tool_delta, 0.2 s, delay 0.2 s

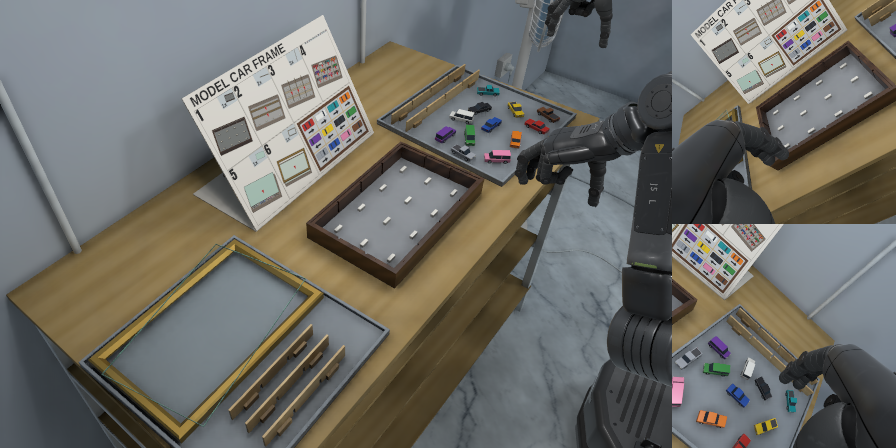R 474 572 1098, 0 100 0, -83 0 56, 89, tips 15 -6 124, 23 96 126, 6 100 125, -10 40 66, -22 39 60. L 339 610 685, 0 100 0, 83 0 -56, 89, tips 15 6 124, 23 -96 126, 6 -100 125, -10 -40 66, -21 -39 60. Base. Camera 868, -1 71 71, 100 1 0

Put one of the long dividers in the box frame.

R500500499500500500465t500519500i500483500m501480500r500500500l500500500 L500500499500500500465t500481500i500517500m500520500r500500500l500500501
